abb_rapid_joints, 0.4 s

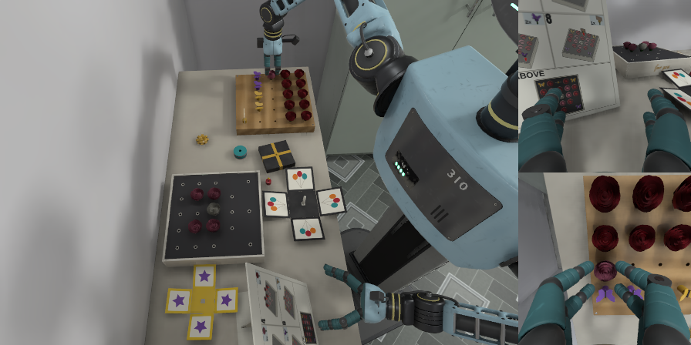R joints 48 113 -111 70 138 -45 -137, 77 -720 845, 0 0 -100, 34 94 0, 27, tips 19 -22 131, 19 22 131, -19 22 131, -19 -22 131. L joints -47 30 -30 117 -146 -14 -125, 274 63 816, 80 -54 -26, -56 -83 0, 112, tips 19 66 131, 19 -66 131, -19 -66 131, -19 66 131. Torso joints 730. Base. Camera 483 142 1642, -20 -49 -85, -92 39 -1
T_ROB_R: MoveAbsJ [47.7,112.6,-110.6,70.0,138.3,-45.4,-136.9], vmax, fine, tool0;
T_ROB_R: g_MoveTo 27.4;
T_ROB_R: Set_thumb [18.7,-21.6,130.9];
T_ROB_R: Set_index [18.6,22.0,131.2];
T_ROB_R: Set_middle [-18.6,21.9,131.0];
T_ROB_R: Set_ring [-18.6,-22.3,131.0];
T_ROB_L: MoveAbsJ [-46.8,30.4,-29.6,117.3,-146.0,-13.9,-124.6], vmax, fine, tool0;
T_ROB_L: g_MoveTo 111.7;
T_ROB_L: Set_thumb [18.6,66.1,131.1];
T_ROB_L: Set_index [18.6,-66.1,131.0];
T_ROB_L: Set_middle [-18.6,-66.1,131.1];
T_ROB_L: Set_ring [-18.6,66.1,131.0];
Set_torso [729.9];
Set_base [0.0,0.0,0.0];

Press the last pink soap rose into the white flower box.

T_ROB_R: MoveAbsJ [48.1,112.3,-111.2,69.8,138.7,-45.2,-137.1], vmax, fine, tool0;
T_ROB_R: g_MoveTo 27.2;
T_ROB_R: Set_thumb [18.6,-22.3,131.2];
T_ROB_R: Set_index [18.6,22.2,131.2];
T_ROB_R: Set_middle [-18.6,21.9,131.1];
T_ROB_L: Set_thumb [18.6,66.1,131.0];
T_ROB_L: Set_index [18.6,-66.2,131.0];
T_ROB_L: Set_middle [-18.6,-66.2,131.0];
Set_base [0.1,0.0,0.0];
